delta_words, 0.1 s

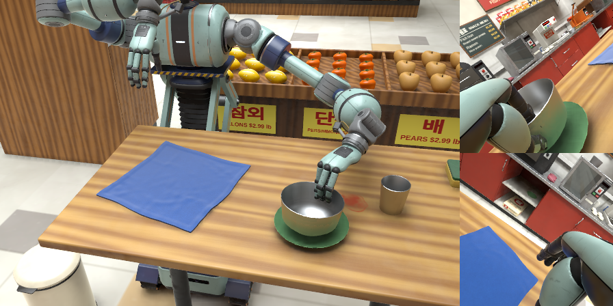R -240 436 1105, 0 100 0, -24 0 -97, 96, tips 15 -12 123, 21 106 124, 4 106 125, -13 107 122. L 196 658 825, -30 91 -30, 63 42 65, 0, tips 16 -37 124, 20 -50 125, 5 -49 124, -12 -50 121. Camera 717, -2 54 84, 100 4 0

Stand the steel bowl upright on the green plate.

R right 0 tipaway 0 L down 5 tipaway 0t503471486i499519491m500505497r500503499
